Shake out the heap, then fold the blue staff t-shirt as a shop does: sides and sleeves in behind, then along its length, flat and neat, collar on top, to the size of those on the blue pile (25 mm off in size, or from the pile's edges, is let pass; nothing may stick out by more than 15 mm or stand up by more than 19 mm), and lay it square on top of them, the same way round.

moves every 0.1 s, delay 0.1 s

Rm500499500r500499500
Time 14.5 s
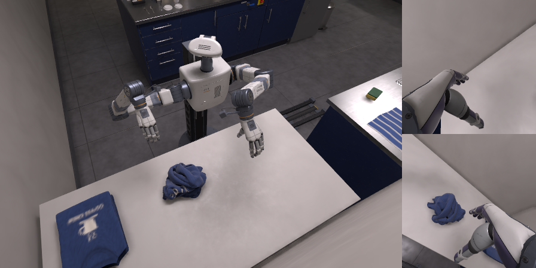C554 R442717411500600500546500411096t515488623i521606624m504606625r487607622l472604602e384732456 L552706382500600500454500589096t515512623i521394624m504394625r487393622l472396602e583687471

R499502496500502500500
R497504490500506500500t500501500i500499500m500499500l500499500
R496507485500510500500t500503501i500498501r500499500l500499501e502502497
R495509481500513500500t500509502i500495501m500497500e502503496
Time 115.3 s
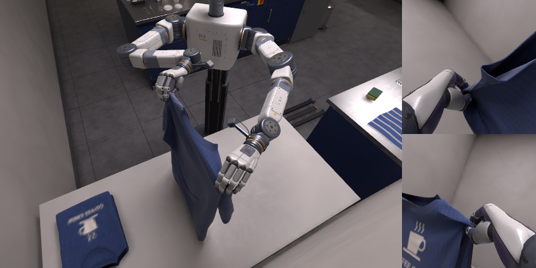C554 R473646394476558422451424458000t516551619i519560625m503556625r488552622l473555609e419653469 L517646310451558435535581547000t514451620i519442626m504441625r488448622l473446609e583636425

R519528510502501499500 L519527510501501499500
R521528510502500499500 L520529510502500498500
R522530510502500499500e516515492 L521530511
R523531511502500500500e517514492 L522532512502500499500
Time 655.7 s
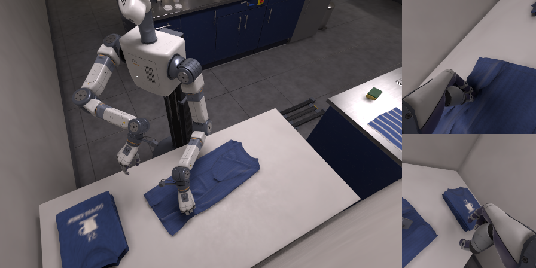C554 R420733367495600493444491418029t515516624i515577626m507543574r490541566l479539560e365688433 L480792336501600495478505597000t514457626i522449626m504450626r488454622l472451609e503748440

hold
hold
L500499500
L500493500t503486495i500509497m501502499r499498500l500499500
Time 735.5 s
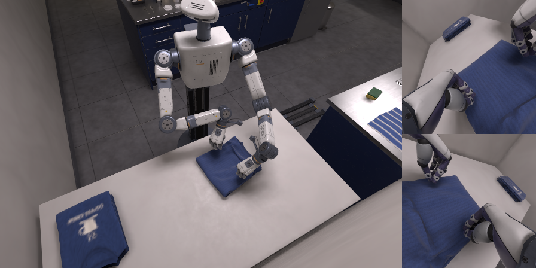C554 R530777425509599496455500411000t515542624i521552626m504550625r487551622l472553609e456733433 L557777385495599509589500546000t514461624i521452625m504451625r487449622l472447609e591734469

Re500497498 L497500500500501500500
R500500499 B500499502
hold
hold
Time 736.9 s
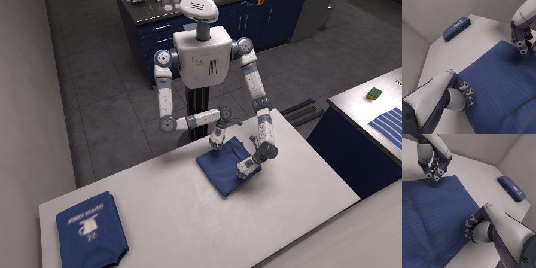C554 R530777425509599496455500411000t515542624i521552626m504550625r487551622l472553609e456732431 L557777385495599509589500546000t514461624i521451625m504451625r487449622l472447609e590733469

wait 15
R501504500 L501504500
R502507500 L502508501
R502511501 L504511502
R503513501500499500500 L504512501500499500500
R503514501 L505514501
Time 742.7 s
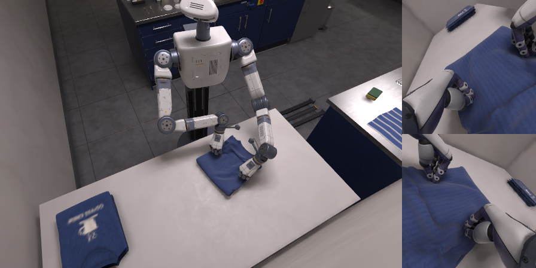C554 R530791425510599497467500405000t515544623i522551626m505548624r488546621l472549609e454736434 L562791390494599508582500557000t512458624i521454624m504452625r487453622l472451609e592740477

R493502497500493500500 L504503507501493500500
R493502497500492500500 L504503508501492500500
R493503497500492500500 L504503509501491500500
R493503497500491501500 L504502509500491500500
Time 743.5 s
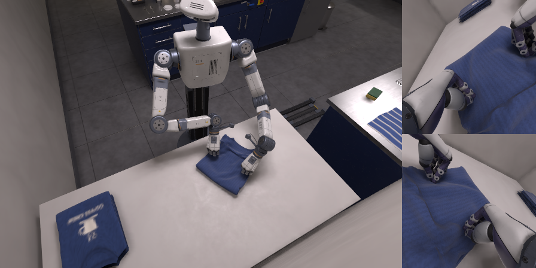C554 R526791423510599499489500401000t515544623i522551626m505548624r488546621l472549609e444732431 L564791396492599507567500574000t512458624i521454624m504452625r487453622l472451609e596746488

R494503496500491500500 L503503510500491500500
R494502496500491500500 L503502510501491500500
R494503496500492500500 L502503509501491500500
R494503495500492500500 L502503508501492500500
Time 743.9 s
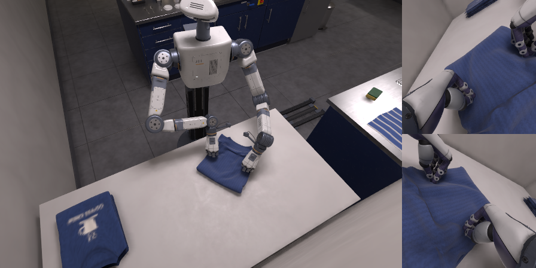C554 R524791422510599500501499400000t515544623i522551626m505548624r488546621l472549609e439729430 L565791400492599506558500581000t512458624i522454624m504452625r487453622l472451609e597748494

R494502495500492501500 L502503509500492500500
R495503496501493501500 L502503509500492500500
R496503496501493500500 L502503509501493500500
R496502496500493500500 L501503508501493500500
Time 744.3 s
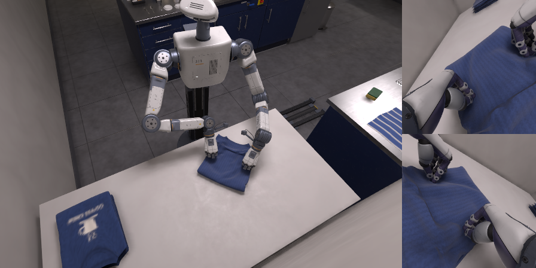C554 R522792420510599501511500401000t515544623i522551626m505548624r488546621l472549609e435727429 L566791403491600504549501587000t512458623i521454624m504452625r487453622l472451609e597751500

R496502496500494500500 L501503507501494500500
R496503496500494500500 L501503507500494500500
R497503497500495500500 L501503507501495500500
R497502497500496500500 L501502506501495500500
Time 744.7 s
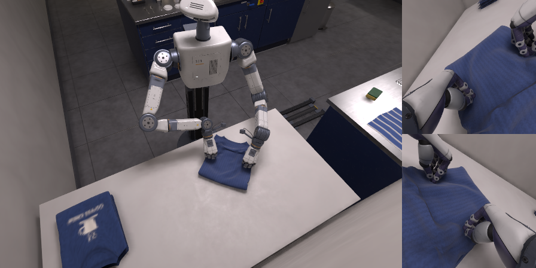C554 R521792419510599502520500402000t515544623i522551626m505548624r488546621l472549609e431725428 L566791405491600504542501591000t512458623i521454624m504452625r487453622l472451609e597752504

R497503498500496500500 L500503505501496500500
R498503498 L500503503
L500503502500499500500
hold
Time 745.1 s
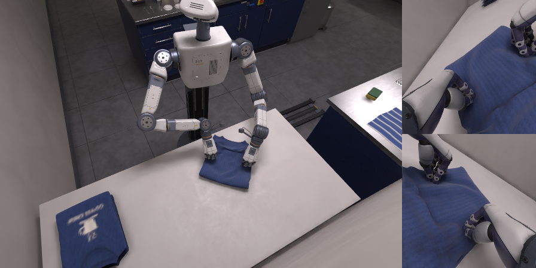C554 R521792419510599502524500403000t515544623i522550626m505548624r488546621l472549609e429723428 L566791407491600504538500593000t512458623i521454624m504452625r487453622l472451609e597753506

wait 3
R499502499
R498502499500499501500 L500503502501499500500
R498502498500497501500 L500503504501497500500
R498503498500496500500 L500503505501496500500
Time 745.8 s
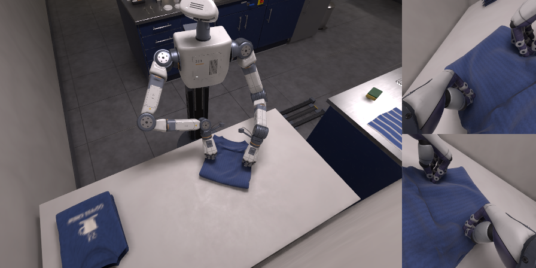C554 R520791419510599502525500403000t515544623i522550626m505548624r488546621l472549609e429723428 L566791407491600503537500593000t512458623i521454624m504452625r487453622l472451609e597753507

R497503498500496500500 L500503506500495501500
R496502497500495500500 L500502507500495500500
R496502497501494500500 L500503509501494500500
R497503497501494500500 L499503509501494500500
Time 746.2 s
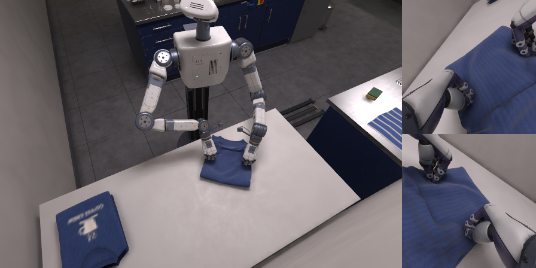C554 R520791418510599503532499405000t515544623i522550626m505548624r488546621l472549609e427722428 L566791410491600502530500595000t512458623i521454624m504452625r487453622l472451609e596754510

R497503497500494500500 L499502509501493500500
R496502497500493500500 L499503510501493500500
R496502497500492501500 L499503511500492500500
R497503496500492501500 L498503512500492500500
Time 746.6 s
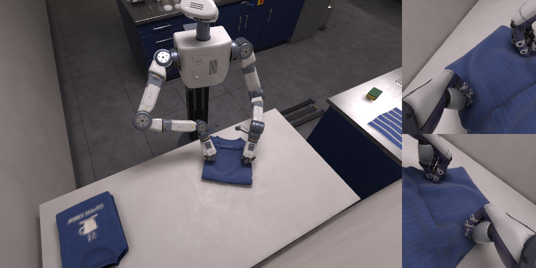C554 R519791417510599504540500408000t515544623i522550626m505548624r488546621l472549609e425720427 L566791413491600502521500598000t512458623i521454624m504452625r487453622l472451609e594756514

R497503496500492500500 L498502512501491500500
R496502496500491500500 L498502512501491500500
R496503496500491500500 L497503512501491500500
R497503496500491500500 L497503512500492500500
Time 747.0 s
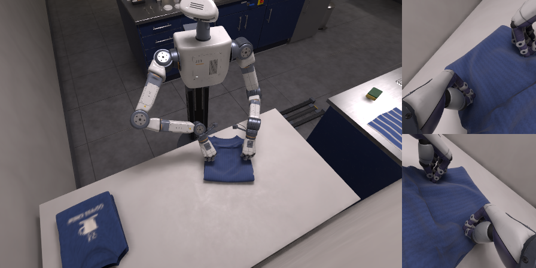C554 R518791416509599505551500414000t515544623i522550626m505548624r488546621l472549609e422717427 L565791418491600501509500600000t512458623i521454624m504451625r487453622l472451609e591758519

R498503496501492500500 L497503512500492500500
R498502496501492500500 L497502512501491501500
R498502496500491500500 L497502512501491501500
R498503496500491500500 L497503512501491500500
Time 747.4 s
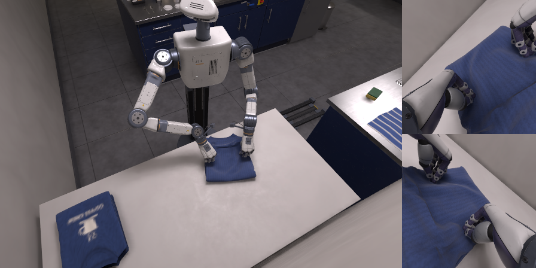C554 R517791415508599506561500420000t515544623i522550626m505548624r488546621l472549609e420714426 L564791422490599500498500600000t512458623i521454624m504451625r487453622l472451609e587760525

R498503496500491500500 L496503511501491500500
R498502496500492500500 L496502511501492500500
R498502496500492501500 L496502511501492500500
R499503496500492501500 L496503511500492500500
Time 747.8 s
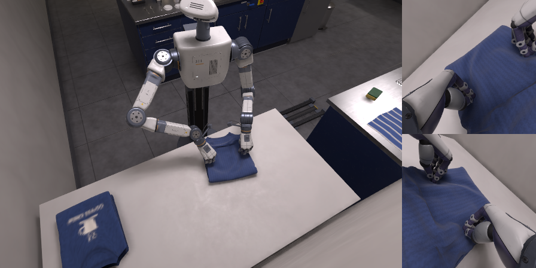C554 R517791414508599507570500428000t515544623i522550626m505548624r488546621l472549609e419711425 L563791427490600499486500599000t512458623i521454624m504451625r487453622l472451609e582761529

R500503497500493500500 L496503510500492500500
R500502497501493500500 L496502509500493500500
R499502497501494500500 L496502509501494500500
R500503497500494500500 L496503508501494500500
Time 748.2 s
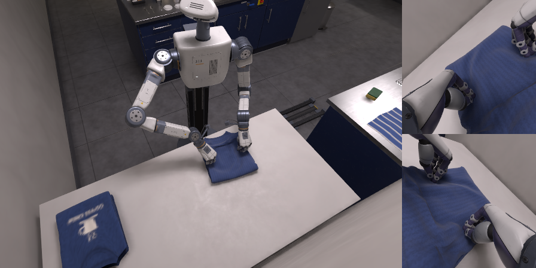C554 R517791413507599508577500436000t514544623i522550626m505548624r488546621l472549609e419708424 L561791430491600497476500597000t512458623i521454624m504451625r487453622l472451609e577762534

R500503498500495500500 L497503507501495500500
R500502498500495500500 L497502506500495500500
R500502498500496500500 L497502505500496500500
hold
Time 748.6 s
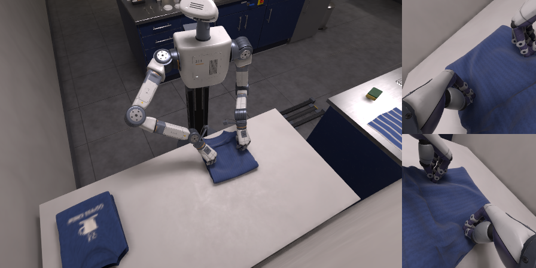C554 R517791413506599508581500441000t514544623i522550626m505548624r488546621l472549609e420706423 L560791433491600497469500595000t512458623i521454624m504451625r487453622l472451609e574763536

L499503502501499501500
hold
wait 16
R499502500 L499502502
R498502502 L498502504
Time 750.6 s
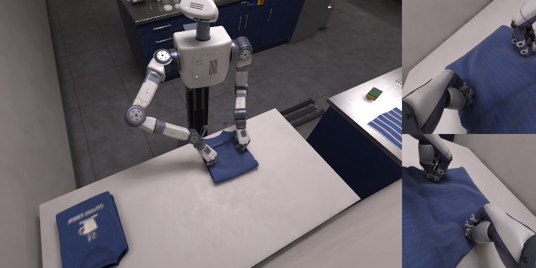C554 R517791413506599508582500442000t514544623i522550626m505548624r488546621l472549609e420705423 L560791433491600497468500595000t512458623i522454624m504451625r487453622l472451609e572763537

R497503504 L497502506
R497502505 L496502506
R496502507 L496502507
R496502508501499500500 L496503508
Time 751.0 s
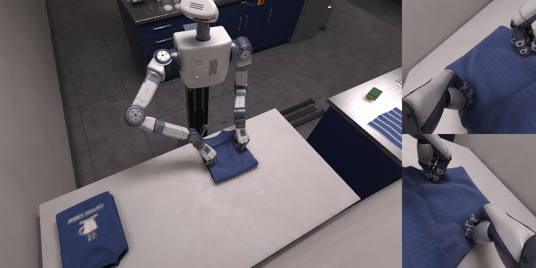C554 R516791414506599508582500442000t514545623i522551626m505549625r487547622l472549609e419706423 L558791435491600497468500595000t512457623i522454624m504451625r487453622l472451609e572763539

R495502509 L495502509500499500500
R495503509 L495502510
R495502509 L495502511
R495502510 L495502511
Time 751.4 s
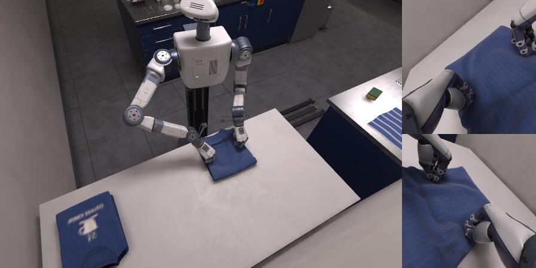C554 R514791417506599508582500443000t514545623i522551626m505549625r487547622l472549609e417706424 L557791438491600496467500594000t512457623i522454624m504451625r487453622l472451609e571762542

R495502510500499501500 L494502511501499500500
R495502510 L494502511
R494502510 L494502511
R494502511 L494502511
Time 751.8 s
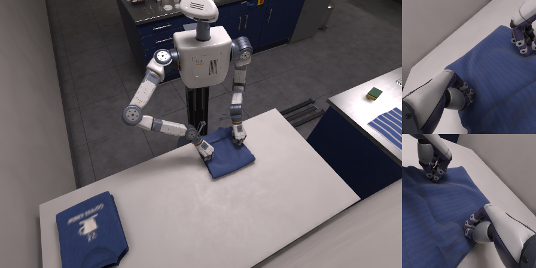C554 R513791421506600508583500444000t514545623i522551626m505549625r487547622l472549609e415707426 L555791442491600497466500594000t512457623i522454624m504451625r487453622l472451609e569762546

R494502511 L494502511
R494502511 L494502511
R494502510501499500500 L494502511500499501500
R495502510 L495502511
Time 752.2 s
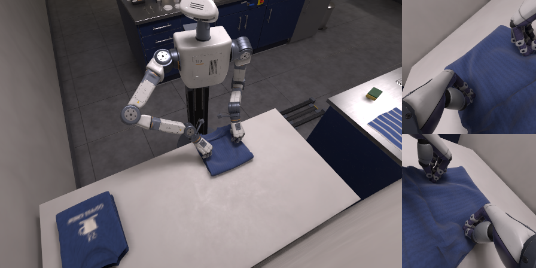C554 R510791425506599508583500444000t514545623i522551626m505549625r487547622l472549609e412708428 L552791447491600497466500594000t512457623i522454624m504451625r487453622l472451609e568761550

R495502510 L495502511
R495502510 L495502510
R495502509 L495502509
R496502508 L495502509501499500500
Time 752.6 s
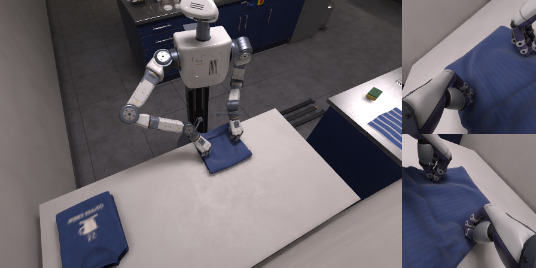C554 R509791428506599509583500445000t514545623i522551626m505549625r487547622l472549609e410709429 L551791450491599496465500594000t512457623i522454624m504451625r487453622l472451609e566760554

R496502507 L496502508
R496502507500499500500 L496502508
R497502506 L497502506
R497502505 L497502505
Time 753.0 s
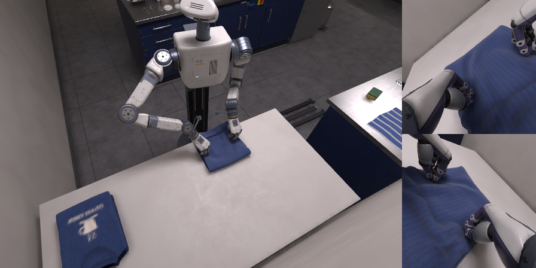C554 R507791431506599508584500445000t514545623i522551626m505549625r487547622l472549609e408710431 L549791453491600497465500594000t512457623i522454624m504451625r487453622l472451609e565759557

R498502503 L498502503
L499502502
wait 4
R499501501
R499497501e500496500 L500497501e500494501
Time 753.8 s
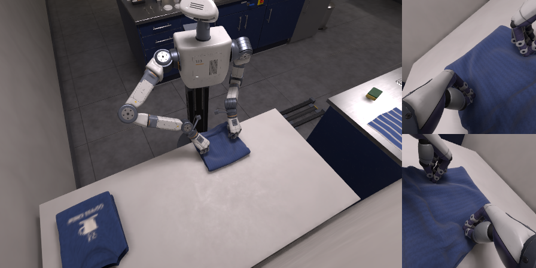C554 R507791432506599508584500446000t514545623i522551626m505549625r487547622l472549609e408710431 L548791454491600497465500593000t512457623i522454624m504451625r487453622l472451609e564758558

R500489500e501488500 L500489501e500487501
R500480500e500480500 L500480501e500480501
R500473500e499475499 L500473500e500478499
R500473500e499475500 L500473500e500477499
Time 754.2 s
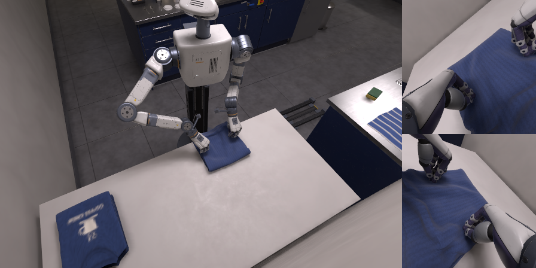C554 R507787432506599509584500445000t514545623i522551626m505549625r487547622l472549609e408705431 L548787454491600497465499593000t512457623i522454624m504450625r487453622l472451609e564754558

R500474500e500476500 L499474500e500477499
R500477500e500477500 L499477500e500477500
R500478500t502510496i498493497m500498499r500504500l500502500e501477500 L500478500t504491497i499501499m500502498r500496500l500498500e500477500
R500479500l500504500e501478500 L500479500l501496500e500477501
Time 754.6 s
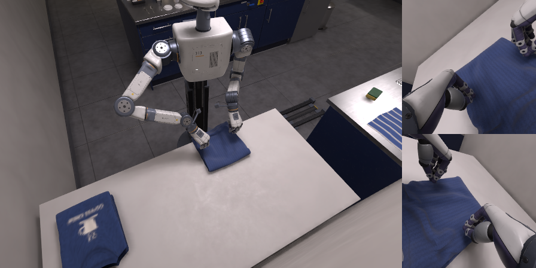C554 R507776432506599509584500445000t514545623i522551626m505549625r487547622l472549609e407695431 L548776455491600497464499593000t512457623i522454624m504450625r487453622l472451609e564745558

R500482500t502507498i499494498m500499499e501480500 L500483500e500477501
R500489500t501500500i500497499m499500500e502486501 L500490500t504493498i499501499m500502499l500498500e501482501
Ri500497499m499500500 Lt503498500i500498501m500501500
Rt501500499 Lt503498500
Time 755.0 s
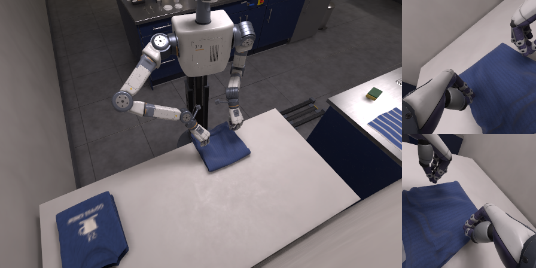C554 R507769432506599509584500445000t514545623i522552626m504550625r487551622l472553609e408687431 L548769454491600497465499593000t512458623i521453624m504450625r487449622l473447609e564736558

Li501498500
Rt501501499 Lt502499499
Ri500498499 L500499500i501499500
Lt502499499
